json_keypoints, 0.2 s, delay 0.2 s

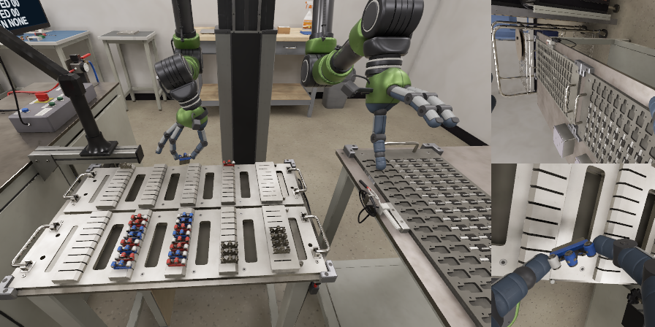R 386 -213 98, 25 -28 -92, 29 -89 35, 59, tips 0 -27 146, 12 25 150, -12 74 147. L 671 221 303, 88 0 -47, -47 0 -88, 126, tips 0 75 145, 12 -74 147, -12 -74 147. Base. Camera 987 -71 512, -79 6 -61, 6 100 2
{"right": {"points": [355.5, -179.1, 209.3, 374.6, -177.9, 84.4, 397.6, -248.4, 112.3], "thumb": [0.0, -27.0, 145.9], "index": [11.5, 25.0, 150.2], "middle": [-11.5, 73.7, 146.7]}, "left": {"points": [564.6, 220.9, 359.4, 636.5, 220.6, 238.7, 704.8, 221.2, 367.8], "thumb": [0.0, 75.2, 145.4], "index": [11.5, -74.0, 146.6], "middle": [-11.5, -74.0, 146.6]}, "base": [0.0, 0.0, 0.000]}

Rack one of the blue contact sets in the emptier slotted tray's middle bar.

{"right": {"points": [353.5, -175.7, 204.0, 362.4, -156.9, 79.9, 347.9, -230.3, 90.7], "thumb": [0.0, -24.8, 145.6], "index": [11.5, 21.3, 149.6], "middle": [-11.5, 73.6, 146.8]}, "left": {"points": [564.5, 220.7, 359.5, 636.3, 220.4, 238.8, 704.7, 221.0, 367.9], "index": [11.5, -74.1, 146.5], "middle": [-11.5, -74.1, 146.5]}, "base": [0.1, 0.0, 0.000]}
